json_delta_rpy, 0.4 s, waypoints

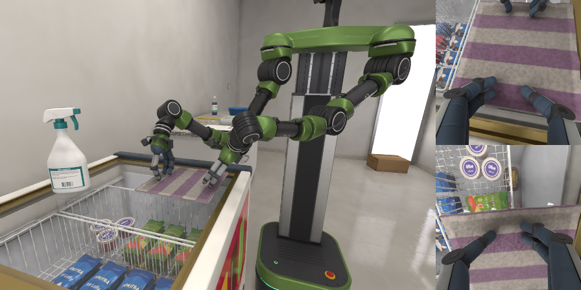R 502 -584 863, 0 0 -100, -100 -1 0, 40, tips 0 -29 145, 12 28 147, -12 28 147. L 503 -394 866, 13 -53 -84, -99 -7 -12, 40, tips 0 29 145, 12 -28 147, -12 -28 147. Camera 1123 -187 1163, -93 -27 -25, -29 96 1

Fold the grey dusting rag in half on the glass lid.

{"right": {"position": {"x": -0.4, "y": -0.2, "z": -6.1}, "rotation": {"roll": 0.0, "pitch": 0.1, "yaw": -0.2}, "grip": 0.28, "thumb": {"thumb_x": 0.0, "thumb_y": 4.0, "thumb_z": -0.1}, "index": {"index_x": 0.0, "index_y": -4.1, "index_z": -0.1}, "middle": {"middle_x": 0.0, "middle_y": -4.2, "middle_z": -0.1}}, "left": {"position": {"x": -0.3, "y": 0.6, "z": -6.7}, "rotation": {"roll": 0.1, "pitch": -0.1, "yaw": 0.0}, "grip": 0.29, "thumb": {"thumb_x": 0.0, "thumb_y": -3.3, "thumb_z": -0.1}, "index": {"index_x": 0.0, "index_y": 4.0, "index_z": 0.0}, "middle": {"middle_x": 0.0, "middle_y": 3.8, "middle_z": 0.0}}}
